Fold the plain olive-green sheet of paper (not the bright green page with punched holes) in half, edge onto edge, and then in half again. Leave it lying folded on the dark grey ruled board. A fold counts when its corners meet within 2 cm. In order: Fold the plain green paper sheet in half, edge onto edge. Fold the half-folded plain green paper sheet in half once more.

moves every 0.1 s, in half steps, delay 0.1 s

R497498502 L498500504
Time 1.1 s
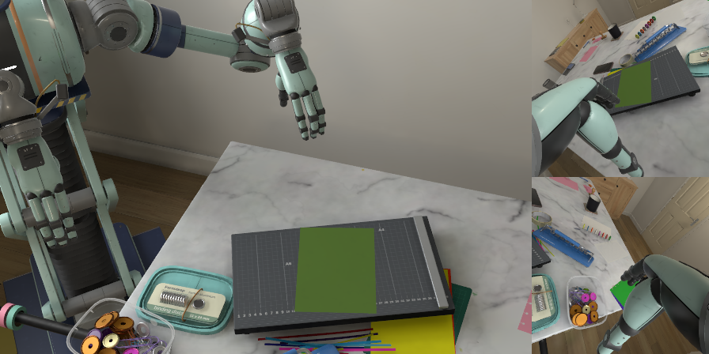C543 R400712464500600499540499408096t515488623i521606624m504606625r487607622e309670468 L498731543500600500460500592096t515512623i521394624m504394625r487393622e472740623

Lt500501499i500498499
R500498503 Lt500508497i500491496m500495498r500498499
L500498503t499515492i500485492m500486492r500491495
Lt501520487i500480486m500484489r500485490
Lt501516487i500482486m500485489r500483488
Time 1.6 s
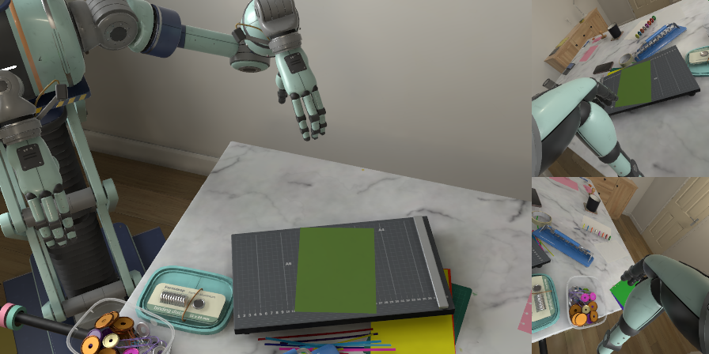C543 R400712464500600499540499408096t515488623i521606624m504606625r487607622e308670468 L498731543500600500460500592096t515523618i521385620m504384620r487387618e472740623

Lt500510491i500489489m500491492r500489492
Lm500493494r500492494
Lt499501498r500495495
Lt500500499m500497498r500496496
L501506492500502500500
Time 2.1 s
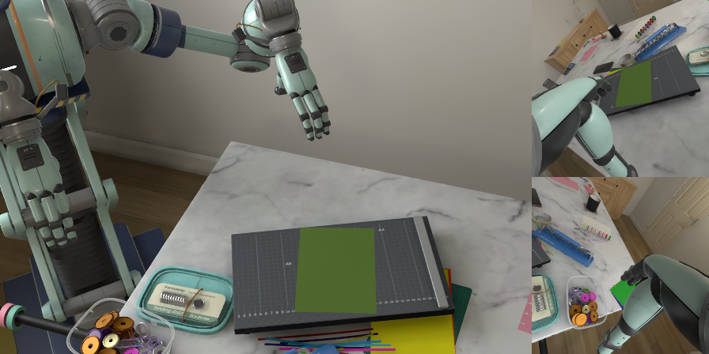C543 R400712464500600499540499408096t515488623i521606624m504606625r487607622e308670468 L498731543500600500460500592096t515536606i521370607m504370609r487370606e472740623

L507516473500508500500
L514526451499512498500
R500500503 L519536434497516500500
L522544425497518500500
L524544424497518500500
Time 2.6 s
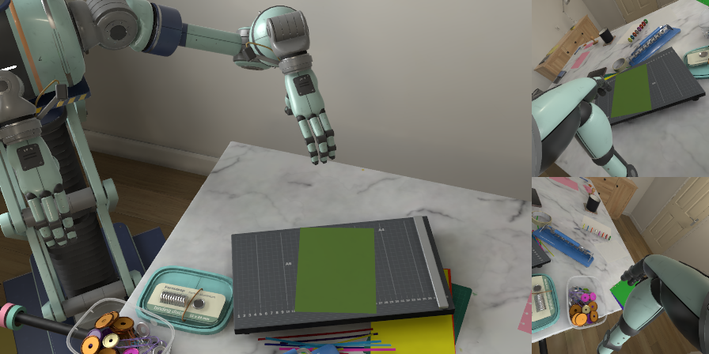C543 R400713464500600499540499408096t515488623i521606624m504606625r487607622e308670468 L502738530500600500470500595096t515536606i521370607m504370608r487369604e475737620

L522544425497518500500
L521544423497518500500
L521544423497518500500e513508412
L523544422497518500500e504522399
L523544422496518498500e496524392
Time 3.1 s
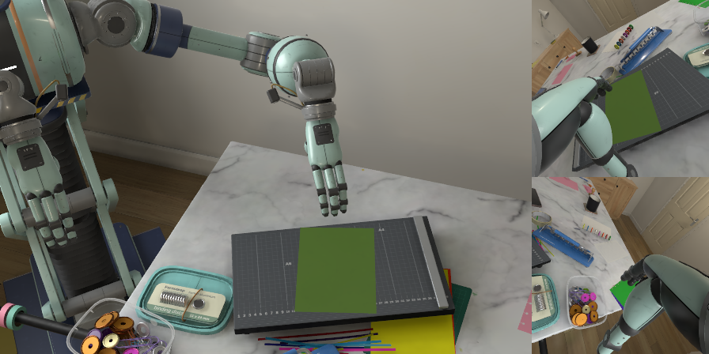C543 R400713464500600499540499408096t515488623i521606624m504606625r487607622e308670468 L508750509499600500486500599096t515536606i521370607m504370608r487369604e480733607

L522542420496520498500
L520542422496520498500
L518542423499518498500
L517538431499516498500
L514530443496514498500
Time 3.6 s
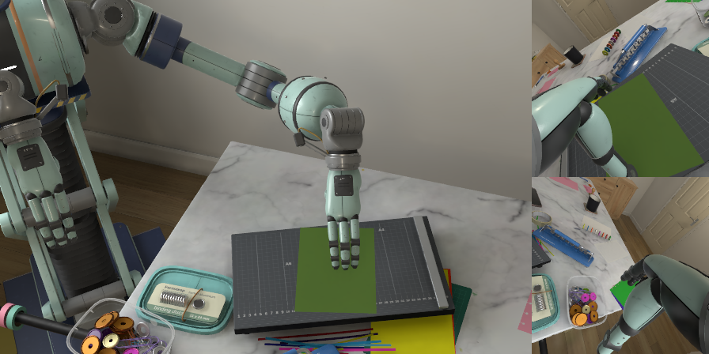C543 R400713464500600499540499408096t515488623i521606624m504606625r487607622e308670468 L516762487499600499504501600096t515536606i521370607m504370608r487369604e479737583

L505516467496508498500
L499504488
L497498500499500498500
hold
L497498502500500500500
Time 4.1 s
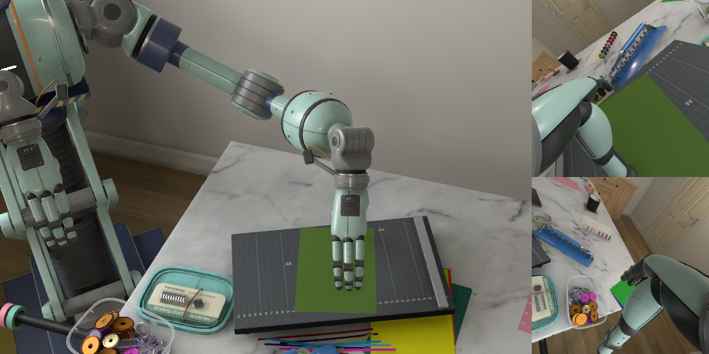C543 R400713464500600499540499408096t515488623i521606624m504606625r487607622e308670468 L517766480500600498509502600096t515536606i521370607m504370608r487369604e477736573

hold
L495504504
L485520503
L478534501500498500500
L484536502
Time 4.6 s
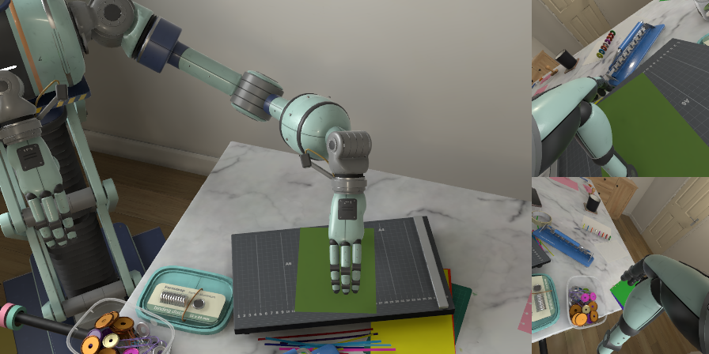C543 R400713464500600499540499408096t515488623i521606624m504606625r487607622e308670468 L515769480500600498509502600096t515536606i521370607m504370608r487369604e477737573

L492532503
L498526504
L498522504
L498512504
hold
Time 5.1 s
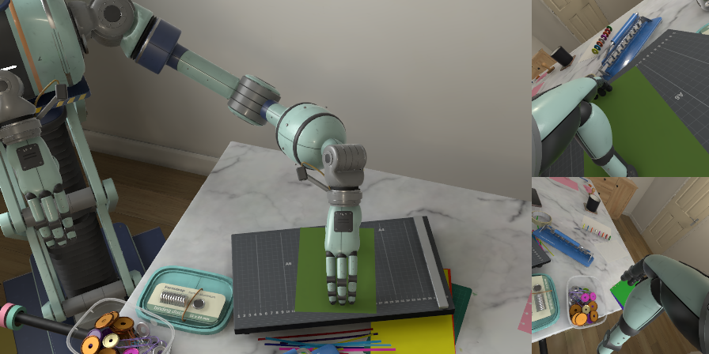C543 R399712464500600499540499408096t515488623i521606624m504606625r487607622e308670468 L514775480500600498508502600096t515537605i521370607m504370608r487369604e475740574

hold
L499508506t500497503i500503502m500502502r500502502
L499504506t500495504i500504502m500502501r500505505
L499502506t500484511i500510506m500506503r500506505
L498500504t501472516i499517508m500510504
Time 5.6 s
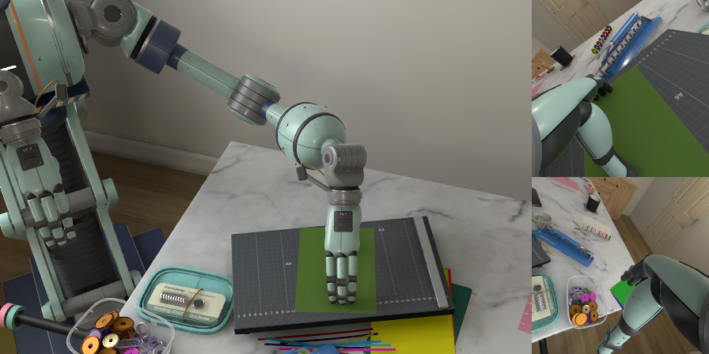C543 R399713464500600499540499408096t515488623i521606624m504606625r487607622e308670468 L514775480500600499508501600096t515536606i521372608m504370608r487372608e475740574

L498500504t501465518i499520509m500512505
L498504504t501467515i499516507m500508503r500501501
L497508502t502469512i500511505m500506503r500502502
L498512501t502470510i500509504m500505503r500503503
L498514501t502470508i500509503m500505503r500504503
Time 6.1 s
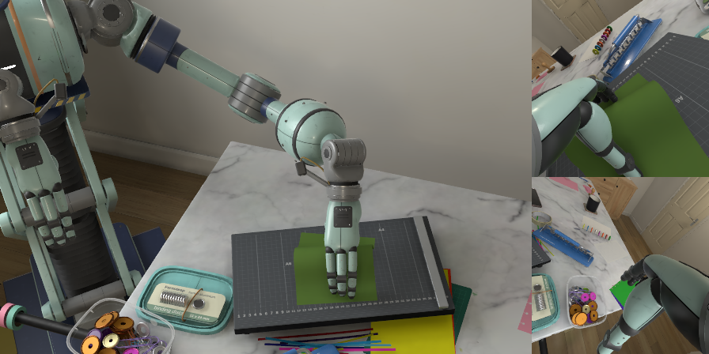C543 R399712465500600499540499408096t515488623i521606624m504606625r487607622e308670468 L514772480501600500508500600096t515515620i520393619m504384614r487377611e475739573

L498516501t502469506i500509503m500505503r500505504
L497516500t502468503i500509503m500506504r500506504
L497518500494500502500t501470502i500513506m500513508r500508505
Lt500479501i500508505m500511507r500510506
Lt500492501i501501503m500506505r500510505
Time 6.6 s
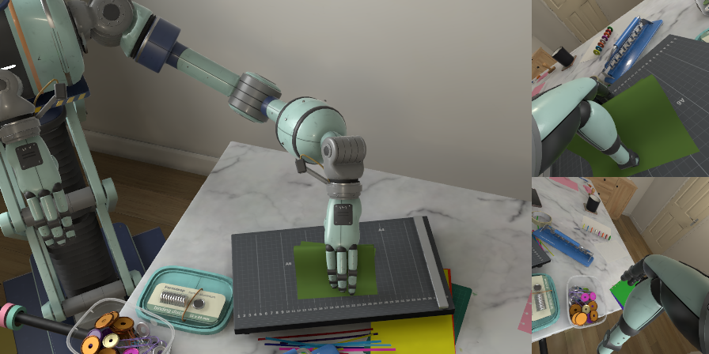C543 R399712465500600499540499408096t515488623i521606624m504606625r487607622e308670468 L514770480501600500508500600078t515495625i520407625m504396623r488386618e476738573

Lt501500501i501497501m500502502r500511503
Lt501510500i501492500m500498501r500510501
Lt501511499i500493499m500502500r500507500
Lt501508499i500499499r500507500
Lt501507498r500506500
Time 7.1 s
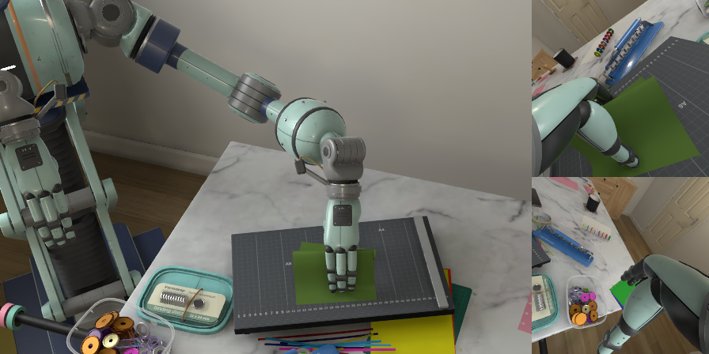C543 R399712464500600499540499408096t515488623i521606624m504606625r487607622e308670468 L514770479501600499508501600084t514499626i521400626m504400626r488401621e476738573

L501524512m500501500
hold
hold
L501504509t501503500
L501486509501500502500r500499500
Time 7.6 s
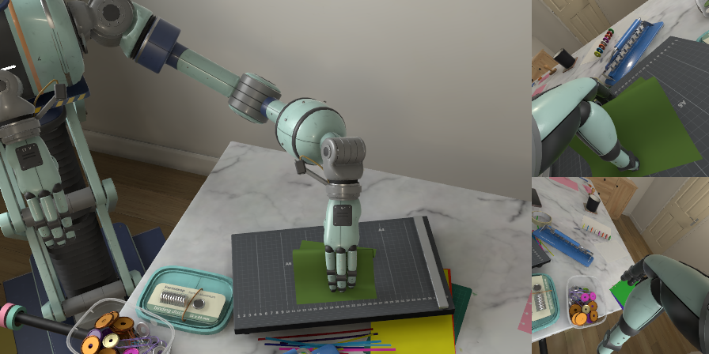C543 R399712464500600499540499408096t515488623i521606624m504606625r487607622e308670468 L514770479501600499508501600086t514502625i521402626m504400625r488406621e476738573

L499482506t501502500m500502500r500497500
L498484504t501499500
L495490504r500499500
L498492504500500500500t500494501i500502500m500501500r500502500
L500494503t500491501i500505500m500503500r500503500
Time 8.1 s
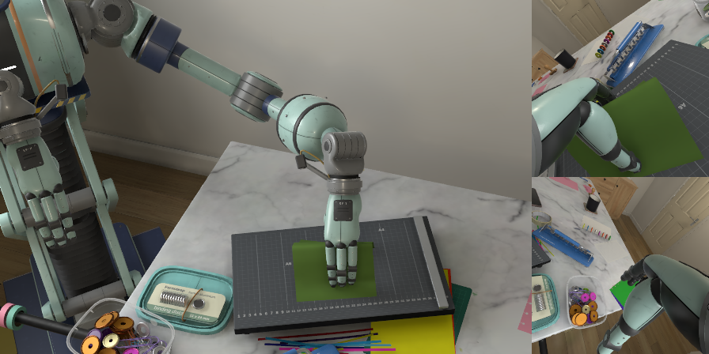C543 R399712464500600499540499408096t515488623i521606624m504606625r487607622e308670468 L514768480500600499508500600086t515503625i521402626m504402625r488404621e476737573

L500494503
Lt500494500i500503500m500503500r500502500
L498494504t500496500i500503500m500503500r500503500
L498494504t500496500i500503500m500503500r500503500
L498494504t500497500i500504500m500503500r500503500
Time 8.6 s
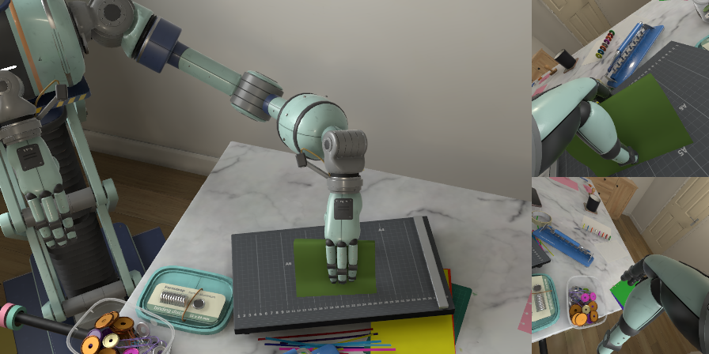C543 R400713464500600499540499408096t515488623i521606624m504606625r487607622e308670468 L514767480500600500508500600071t515493625i521408626m504406625r488409621e476737573

Lt500497499m500503500r500503500
L498496504t500497499i500503500m500503500r500503500
L497494502t500496499i500504500m500504500r500504500
Lt500495500i500505500m500505500r500505500
L498496504t500494500i500506500m500505500r500506500
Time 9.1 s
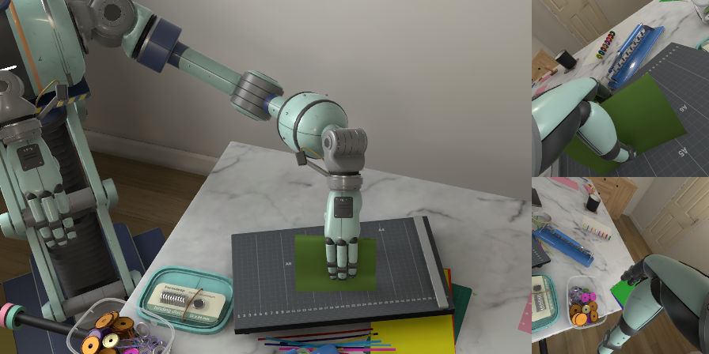C543 R400713464500600499540499408096t515488623i521606624m504606625r487607622e308670468 L514766480500600500508500600061t515488624i521413626m504411625r488414621e477736573

Lt500494500i500506500m500505500r500505500
Lt500495500i500505500m500505500r500505500
Lt500495499i500505499m500506500r500505500
L498496504t500494499i500505499m500506500r500506500
Lt500495499i500505500m500505500r500505500
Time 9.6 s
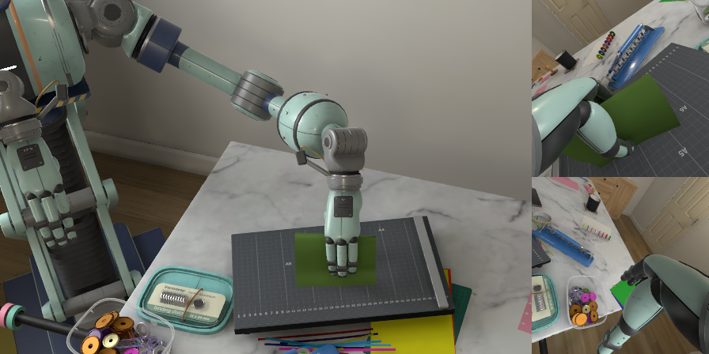C543 R400713464500600499540499408096t515488623i521606624m504606625r487607622e308670468 L514765480500600500508500600044t515480624i521422625m504420625r488422621e477736573

Lt500498500m500504500r500505500
hold
Lt500501500r500501500
Lt500503500m500501500r500498500
hold
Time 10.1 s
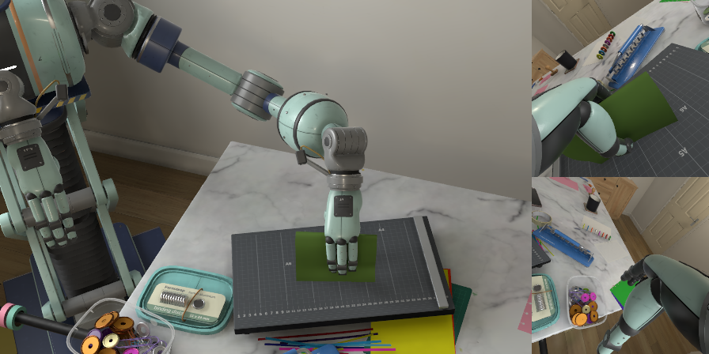C543 R400713464500600499540499408096t515488623i521606624m504606625r487607622e308670468 L514765480500600500508500600037t515478624i520426625m504425625r488428621e477736573

Lt500500501i501502500m500501500r500501500
Lt500499500i500501500r500503500
Lt500494500i500503500m500501500r500505500
Lt501491498i500505499m500503499r500504500
Li500505499
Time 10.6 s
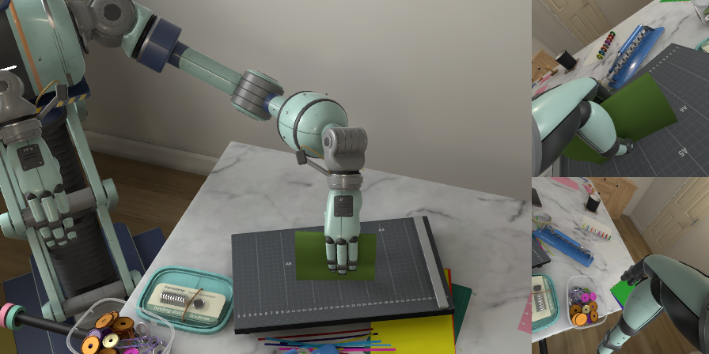C543 R400713464500600499540499408096t515488623i521606624m504606625r487607622e308670468 L514765480500600500508500600034t515477624i521428625m504426625r488430621e477736573

L498496504507500500500t500494499i500504499m500503500r500503500
L497496507516500498500
L500494510520498498500i500502500m500502500
L498496511523500498500t500498500i500503500m500502500r500502500
L499498513525500497500t500498500m500503500r500502500
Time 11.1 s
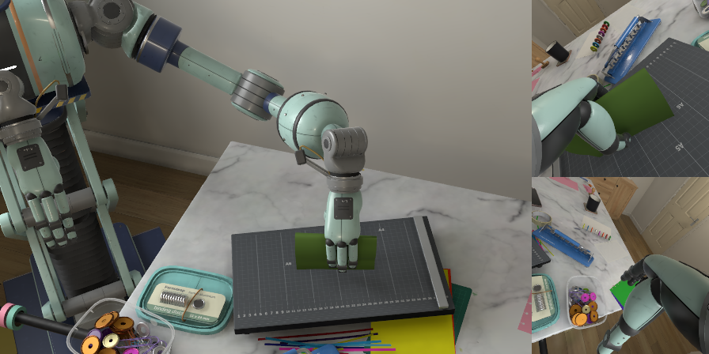C543 R400713464500600499540499408096t515488623i521606624m504606625r487607622e308670468 L515765481501599512508488599022t515469623i521433624m505430625r488434621e477733570

L498498514528500497500t500497500i500502500r500502500
L498500514530500498500i500502500m500502500r500502500
L495502514530500498500t500497500i500503500m500502500r500503500
L496502515529500496500m500502500
L496504515529500496500t500497500i500503500m500502500r500502500
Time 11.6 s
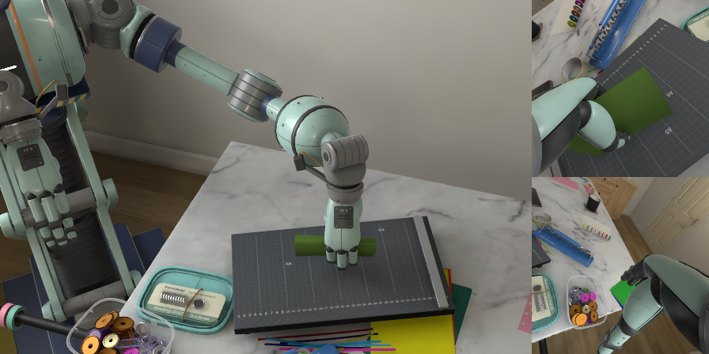C543 R400713464500600499540499408096t515488623i521606624m504606625r487607622e308670468 L515765485503592539507461592015t516466623i521437624m505434625r488437621e476726560

L497506517528500497500m500502500r500502500
L494506516523500498500t500497500i500502500m500503500r500503500
L493506515520500498500t500497499i500503499
L495504514518500497500m500503500r500503500
L493502510510500500500i500502500
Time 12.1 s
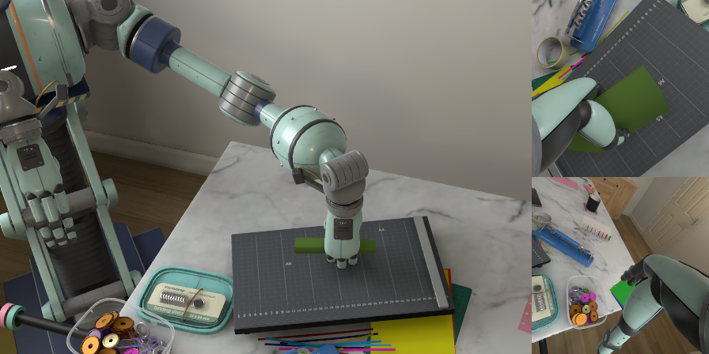C543 R400713464500600499540499408096t515488623i521606624m504606625r487607622e308670468 L515767489504580559506440580007t516462623i521441624m505438625r488441622e473721550

L493500507503500500500t500499500
L493498507t500499500i500501500
Lt500498500i500502500m500501500r500501500
hold
Lt500498500m500502500r500502500
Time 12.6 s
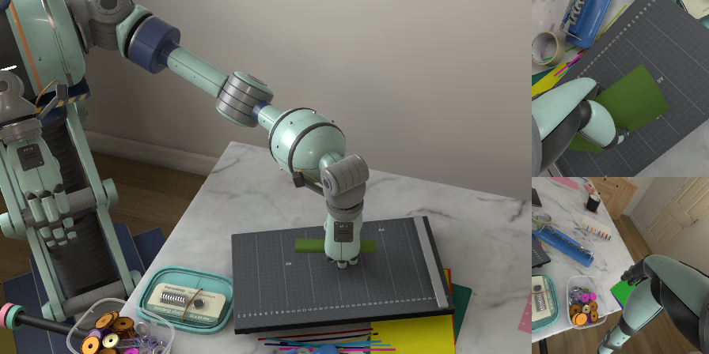C543 R400713464500600499540499408096t515488623i521606624m504606625r487607622e308670468 L515767489505578562506438578004t516460622i521443624m505440625r488443622e472719547

Li500502500
Lt500498500
L491496509i500502499m500502499r500502500
Lt500497499i500503499
hold
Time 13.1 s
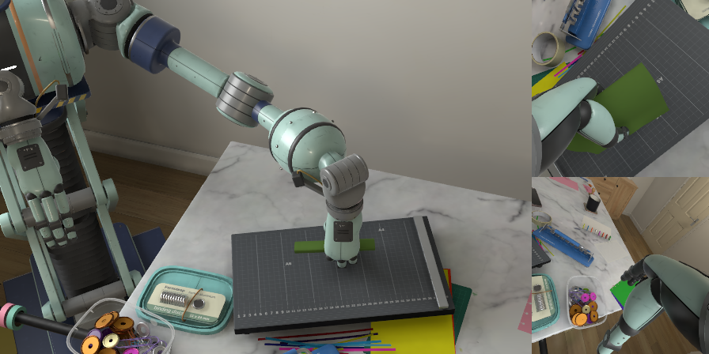C543 R400713464500600499540499408096t515488623i521606624m504606625r487607622e308670468 L515767489505579562506438578001t516459623i521444624m505442624r488445622e472719548

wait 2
Lt500498500i500501500m499500501
Lt499504501i500497500m499497501r500495500
Lt499510501i500493500m500494501r500491500
Lt499511502i500492501m500493501r500490500
Lt500508501
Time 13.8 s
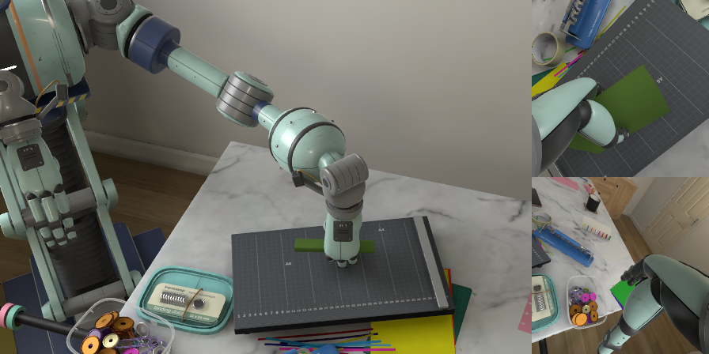C543 R400713464500600499540499408096t515488623i521606624m504606625r487607622e308670468 L515767489505579562506438578008t515463624i521441624m504440625r488441622e472719548

Lm500498500
hold
hold
L494500505490500500500
L493500497474500501500
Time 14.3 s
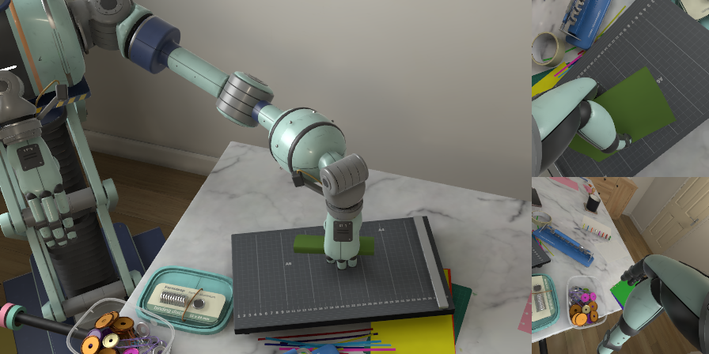C543 R400713464500600499540499408096t515488623i521606624m504606625r487607622e308670468 L515767489505579561506439579020t515471625i521436626m504435625r488435622e472719548

L496502495465500503500t500501500i500499500m500499500
L497502492462500505500
L497500492462498505500t500503500i500497500m500497500r500497500
L498500494464498504500t500504500i500496500m500496500r500496500
L496500495470500502500t500502500i500498500m500498500r500497500
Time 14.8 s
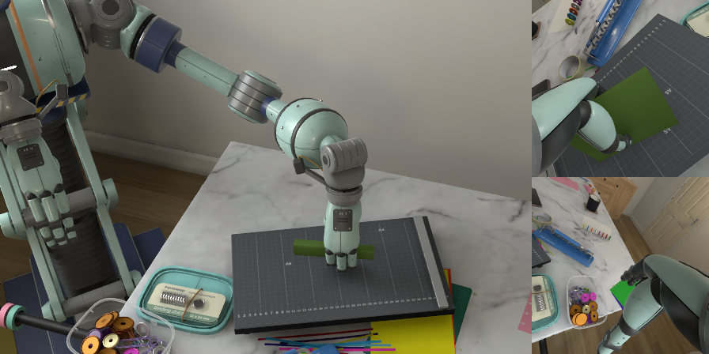C543 R400713464500600499540499408096t515488623i521606624m504606625r487607622e308670468 L515768485503594533507467594025t515473625i521433626m504433625r488433622e476728561

L496500495477500502500t500504500i500496500m500496500r500496500
L498500494481500501500t500502500i500498500m500498500r500498500
L498500494484500502500t500505500i500495500m500495500r500495500
L495500494487500502500t500502500i500499500m500499500r500499500
L495500494488500501500t500504500i500496500m500496500r500496500
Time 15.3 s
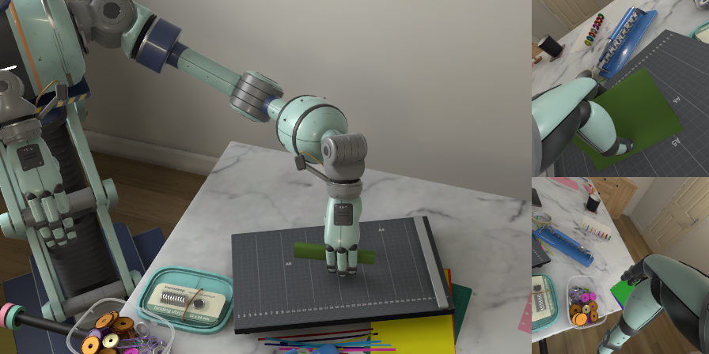C543 R400713464500600499540499408096t515488623i521606624m504606625r487607622e308670468 L514768482501599513508487599035t515478624i521428626m504428625r488427622e477734568

L497500492491500501500t500502500i500499500m500499500r500499500
L497500492491498501500t500505500i500495500m500495500r500495500
L496500491491498501500t500502500i500498500m500498500r500498500
L496502491493500500500t500504500i500496500m500496500r500496500
L497502492494500499500t500501500i500499500m500499500r500499500
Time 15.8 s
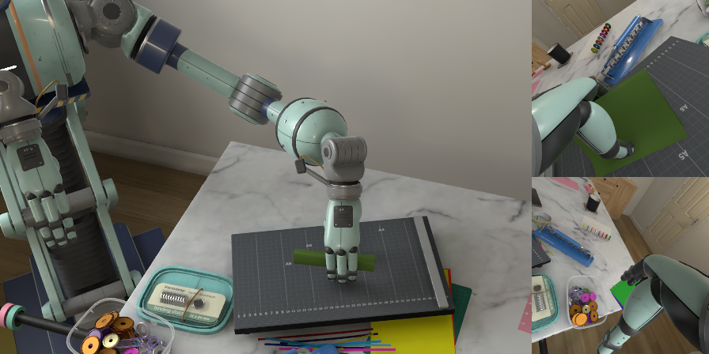C543 R400713464500600499540499408096t515488623i521606624m504606625r487607622e308670468 L514769478500600505508495600044t515483624i521424626m504424625r488423622e476736569

L497500492493500500500t500504500i500496500m500496500r500496500
L497498492t501502500i500498500m500498500r500498500
L496500495t501505500i500495500m500495500r500495500
L496498495497500500500t500502500i500498500m500498500r500498500
L496498495t500504500i500496500m500496500r500496500
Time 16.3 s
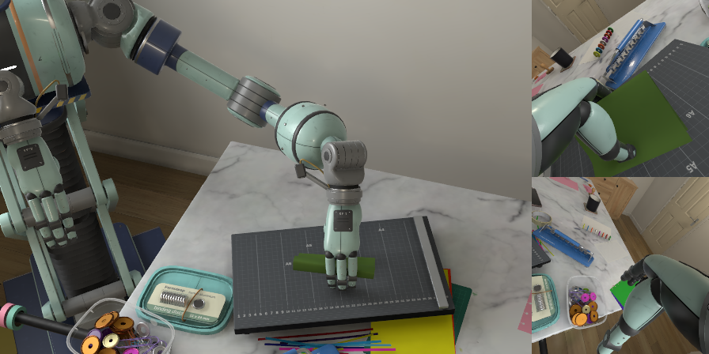C543 R400713464500600499540499408096t515488623i521606624m504606625r487607622e308670468 L514769475500600502508498600054t515488625i521419626m504418625r488418622e475736568

L498498497t500506500i500494500m500494500r500494500
Lt500509500i500491500m500491500r500491500
Lt500511500i500490500m500489500r500489500
Lt500511500i500489500m500489500r500489500
hold
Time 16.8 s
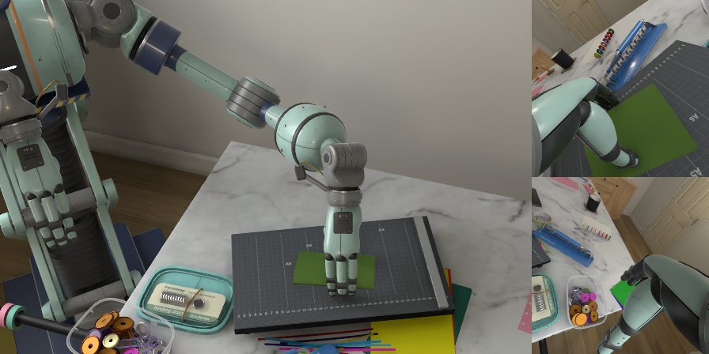C543 R400713464500600499540499408096t515488623i521606624m504606625r487607622e308670468 L514769474500600501508499600078t515500625i521407626m504407625r488406622e475736567

hold
Lt500501500
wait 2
L497498507491500501500
L499498508480500502500
L499498508477500502500
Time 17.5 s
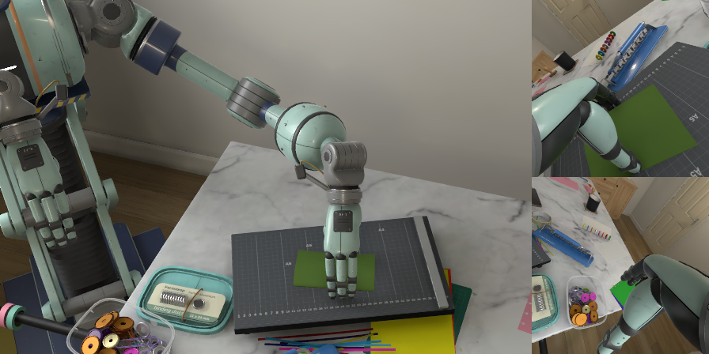C543 R400713464500600499540499408096t515488623i521606624m504606625r487607622e308670468 L514769474500600496508504600089t515505625i521401626m504401625r487401622e475737568

L499496508477498502500
L500492510472498503500
L499490513468500503500t500499500m500501500
L499490516468500503500i500499500m501500500r500503500
L500492517468500503500t500490502i499504501m500503500r500505500
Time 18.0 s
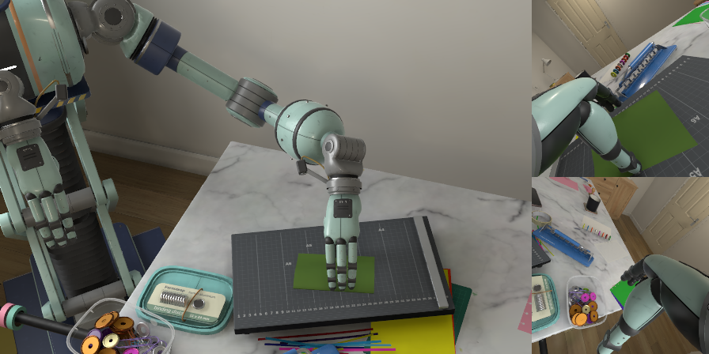C543 R400713464500600499540499408096t515488623i521606624m504606625r487607622e308670468 L514767475498596471508529595089t515505624i521401626m504402625r488401622e473744578

L501498514477500502500t501475502i499513502m500507500
L500502510488500501500t501469501i499517502m500509500
L497502507494500502500t502464495i500520500m500511499r500502500e499500488
L499500508496500501500t502473493i500517498m500510499r500504500
L500498510494500499500t499515499i501499498m500507500r500512500
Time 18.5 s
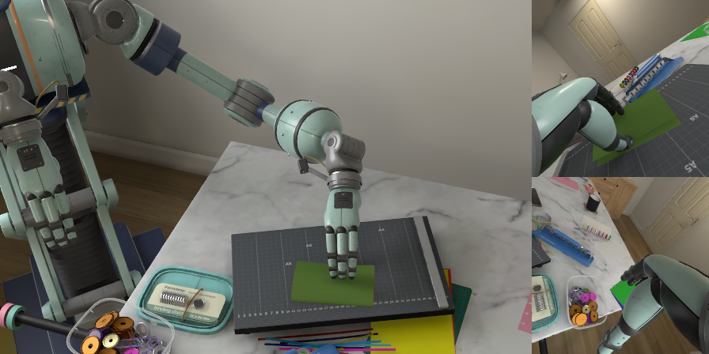C543 R400713464500600499540499408096t515488623i521606624m504606625r487607622e308670468 L514766477497590457507543590034t516467624i520423627m504414625r488407622e471749584

L500498510493500500500t498517502i501501499m500512501r500518500
L497500510494500502500t498518502i500497499m500506501r500512500
L497500507498500501500t500509500i500497499m500499500r500501499
L497502500513500498500t500510500i500492500m500492500r500493500
L498506494528500497500t500511500i500490500m500490500r500490500
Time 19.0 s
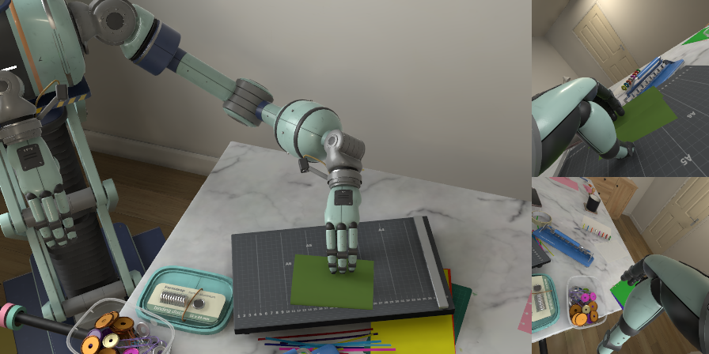C543 R400713464500600499540499408096t515488623i521606624m504606625r487607622e308670468 L514767478496589455507545589048t515484624i521421625m504421625r488421622e470751586

L498506494530500498500t500510500i500492500m500492500r500492500
L498508497528500497500t500510500
L498508497525500497500t500510500
L499510498525500497500t500510500
L497510500523500498500t500509499
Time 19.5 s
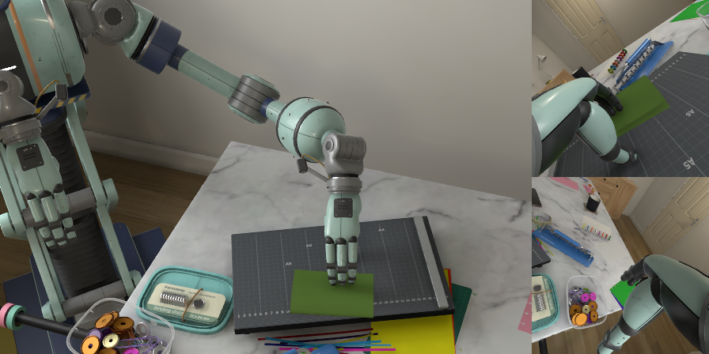C543 R400713464500600499540499408096t515488623i521606624m504606625r487607622e308670468 L514768477499598480508520598066t515493625i521412625m504412625r488412622e474743579

L497510500523500498500
L496510498523500498500
L497510500520500498500
L497504500512500499500t500501500
L497504502t500497500
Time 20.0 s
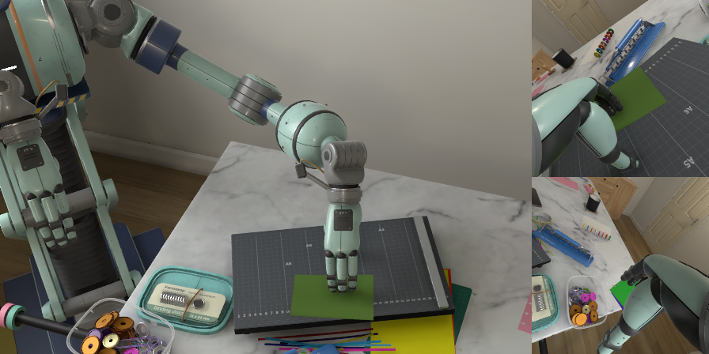C543 R400713464500600499540499408096t515488623i521606624m504606625r487607622e308670468 L514770476501600501508499600073t515500624i521412625m504412625r488411622e476737570

Lt500495500
hold
L498504504t500497501
L496496505504500499500
L497486507507500500500t500497500i500502500m500502500r500502500
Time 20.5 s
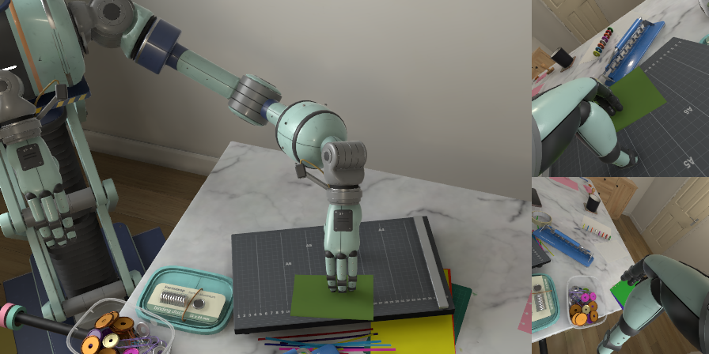C543 R400713464500600499540499408096t515488623i521606624m504606625r487607622e308670468 L514770476500600501508499600068t515495624i521412625m504412625r488411622e476737569

L499486506507500500500t500495500m500501500r500505500
L499492506t500486500i500507500m500504500r500505500
L496496505503500500500t500499500i500502500m500503500r500502500
L497496507t500494500i500505500m500503500r500502500
L497498507503500500500t500503500i500501500m500503500
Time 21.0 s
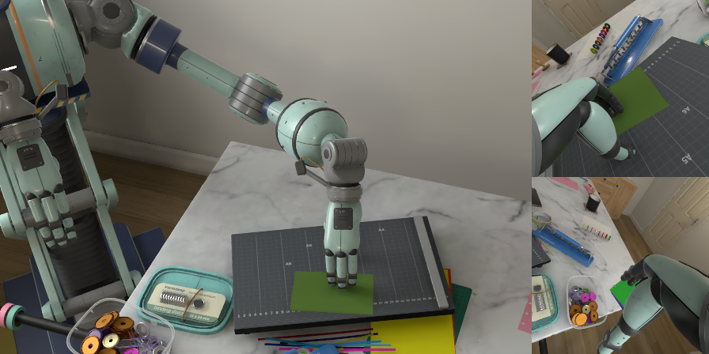C543 R400713464500600499540499408096t515488623i521606624m504606625r487607622e308670468 L514768477501600507508493599056t515487625i521417625m504415625r488416622e476735568

L499498508504500499500t499500500m500501500
L497498507504500499500t499500500i500502500m500504500r500503500
L497498507t500493499i500504500m500501500r500505500
L497498507503498500500t500499500i500501500m500501500r500501500
L499498508t500498500i500503500m500503500r500503500
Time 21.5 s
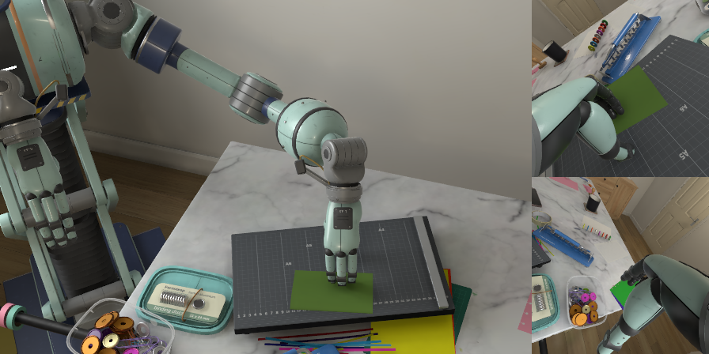C543 R400713464500600499540499408096t515488623i521606624m504606625r487607622e308670468 L514768478501600510508490599049t515483624i521421625m504419625r488421622e476734567

L499498508502500499500t500499500i500504500m500505500r500503500
L497498507502500499500t500496500i500505500m500505500r500505500
L497498507503500500500t500496500i500504500m500505500r500504500
L497498507503500500500t501490498i500506499m500503499r500505500
L497498507503500500500t502476494i500513497m500507498r500505500
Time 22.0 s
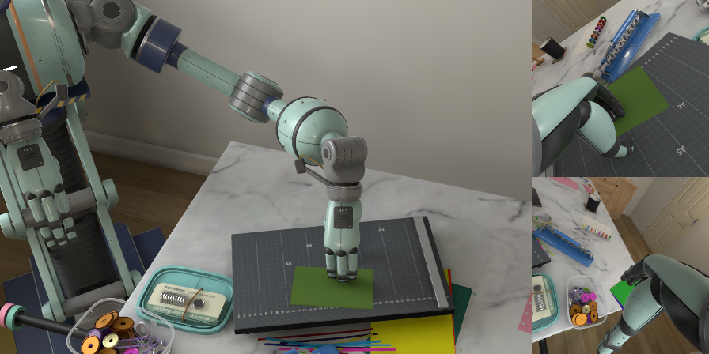C543 R400713464500600499540499408096t515488623i521606624m504606625r487607622e308670468 L514768480501599513508487599039t515480624i521426625m504425625r488426622e476733567

L497498507502500499500t500500501i500502500m500502500r500502500
L499498508503500498500t499505502i500500501m500503501r500502500
L499498508504500499500t499503501i500499501m500500501r500503500
L497498507504500499500t502482495i500510498m500505499r500505500
L497500507504500499500t500499500i500501500m500502500r500502500
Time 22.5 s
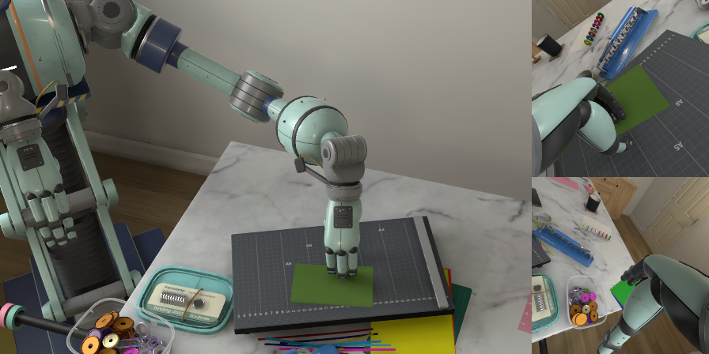C543 R400713464500600499540499408096t515488623i521606624m504606625r487607622e308670468 L514768481502599516508484598026t515472623i521432625m504430625r488431622e477733567

L497498507503500500500t499503502i500501501m500504501r500503500
L499498508t499506503i500500502m500503501r500503500
L499500508496500501500m500505500r500504500
L498500511491500501500t501490498i500506499m500504499r500505500
L498500511488500501500t502477492i499513495m500507497r500506500
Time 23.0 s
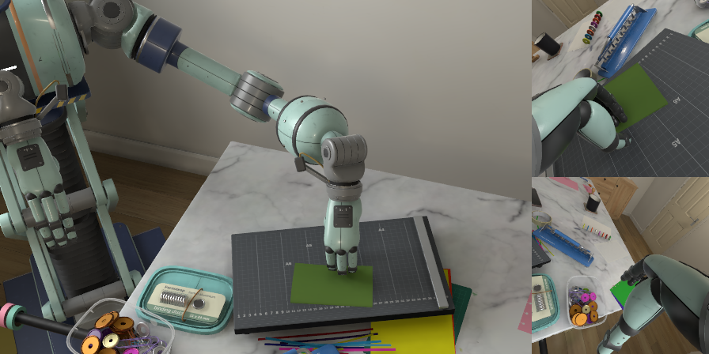C543 R400713464500600499540499408096t515488623i521606624m504606625r487607622e308670468 L514768482501599516508484598018t515469625i521437626m504436625r488437622e477733567

L500500510488498501500t500499500i500503500m500502500r500502500
L499500508490498500500t499506502i500498501m500499501r500502500
L497500507488500501500t500499500i500502500m500500501r500503500
L497500507482500503500t500504501i500499500r500499500
L499504508477500502500t500496499i500503499r500502500
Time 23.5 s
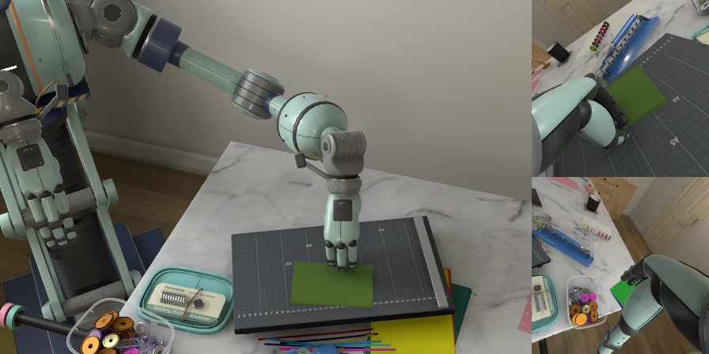C543 R400713464500600499540499408096t515488623i521606624m504606625r487607622e308670468 L514769483501600505508495600004t515460623i521443624m504439625r488442622e477736574

L500504510474500501500t499505502i500497501r500498500
L500504510472500503500
L499504508478500504500t500504501m500501501
L497506507482500503500
hold
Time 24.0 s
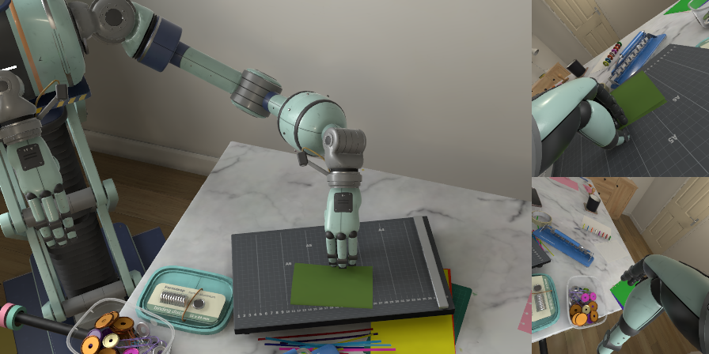C543 R400713464500600499540499408096t515488623i521606624m504606625r487607622e308670468 L514770483499599483508517598009t515465624i521441625m504440625r488440622e476742583

L498504504t500501500
hold
hold
L498490501
L498472501500498500500t500502501
L500450503500492500500t500501501
